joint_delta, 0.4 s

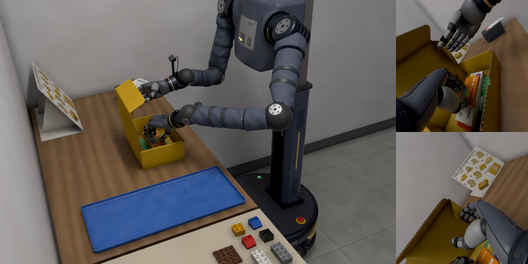R joints 10 7 -37 111 -39 -54 138, 579 -30 989, 77 61 -16, 60 -79 -14, 56, tips 15 11 124, 21 82 125, 3 82 124, -12 83 121, -28 85 109. L joints 44 43 -65 96 75 -28 -21, 550 71 867, 20 -30 -93, -50 79 -36, 21, tips 15 -30 123, 21 -66 125, 4 -67 126, -12 -67 122, -28 -69 110. Torso joints 728. Base. Camera 941 1440 1733, -32 -79 -52, -91 41 -5

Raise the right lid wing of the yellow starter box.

R461605511586560513506476t500514500i500493501m501493501r500486500l500485500 L508553513563505472529566t502550496i500484501m500484500r500486500l500486500 B500500500
